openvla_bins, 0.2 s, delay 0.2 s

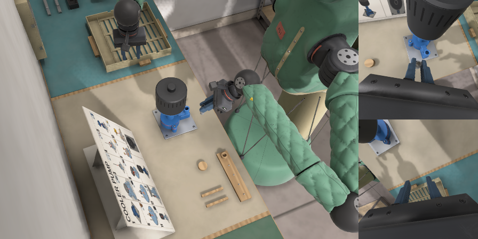R -178 -236 1433, -5 53 85, -98 12 -13, 41. L 89 -46 1424, -65 36 67, 8 -84 53, 14. Base. Camera 1306, 5 -53 -85

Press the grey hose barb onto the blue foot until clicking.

128 128 128 128 128 128 94 112 118 138 128 126 129 15 128 128 128
